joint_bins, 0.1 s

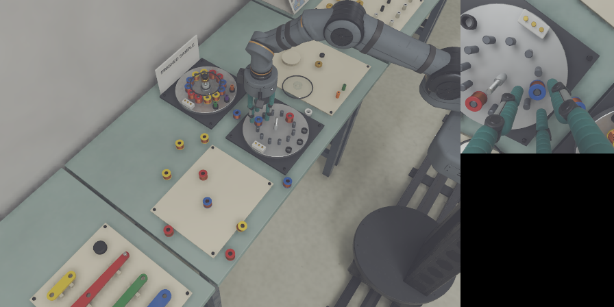R joints -21 2 66 65 -16 58 18, 654 216 923, -1 0 -100, 24 97 0, 42. Torso joints 878. Base. Camera 177 955 2035, 35 -42 -84, -79 -61 -2

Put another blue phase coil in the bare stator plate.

128 126 116 137 127 132 123 92 128 128 128 128
